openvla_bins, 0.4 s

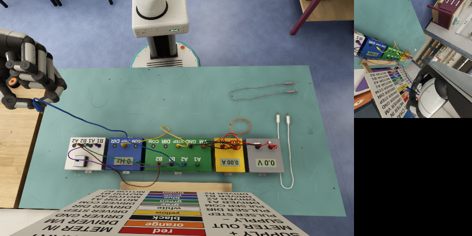R -306 -23 400, 37 92 -11, 84 -29 46, 0, tips 25 54 154, 27 78 157, 9 64 89, -14 61 79, -31 60 72. Base. Camera 774, -5 -32 -95

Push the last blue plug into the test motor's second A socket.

90 150 171 132 159 139 0 128 128 128 128 128 128 128 128 128 128 128 128 128 128 128 128 128 128
